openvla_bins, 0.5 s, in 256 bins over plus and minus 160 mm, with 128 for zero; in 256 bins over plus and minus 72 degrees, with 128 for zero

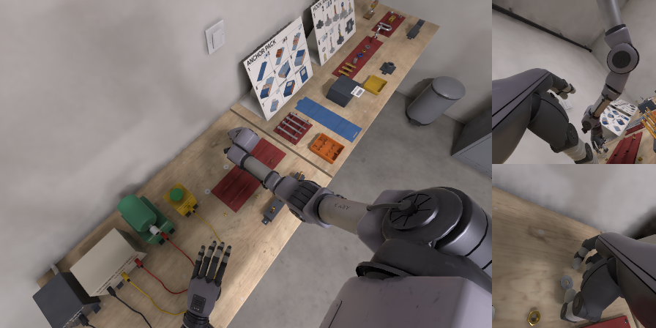R -45 -82 1004, 0 45 89, -35 -84 43, 20, tips 15 22 108, 23 71 110, 5 44 74, -11 40 66, -27 38 59. L -64 270 620, 28 -57 77, -13 77 62, 96, tips 15 12 123, 26 -105 124, 5 -106 125, -16 -106 122, -40 -102 103. Base. Head -52 63. Camera 1669, 0 -45 -89

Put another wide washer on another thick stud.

127 132 137 128 128 128 53 128 128 128 128 128 128 128 128 128 128 128 128 128 128 128 128 128 128 128 128 128 255 128 128 128 128 128 128 128 128 128 128 128 128 128 128 128 128 128 128 128 128
